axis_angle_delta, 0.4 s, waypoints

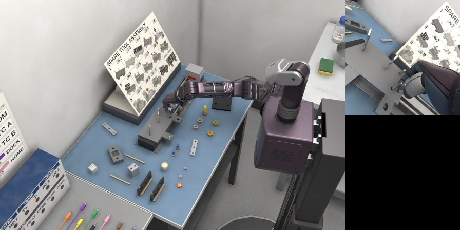R 509 -306 943, 1 -2 -100, 96 -26 2, 0, tips 13 31 104, 14 47 105, 5 38 55, -9 35 48, -18 35 44. Base. Camera 199 943 2391, 15 -64 -75, -98 -21 -2

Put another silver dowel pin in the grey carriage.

position: -0.1 0.0 -0.8; rotation: -0.87 0.50 -0.05 0.2; thumb: 0.0 0.7 -0.2; index: 0.1 -0.6 -0.2; middle: 0.0 0.0 0.0; ring: 0.0 0.0 0.0; little: 0.0 0.0 0.0
base: 0.0 0.0 0.0
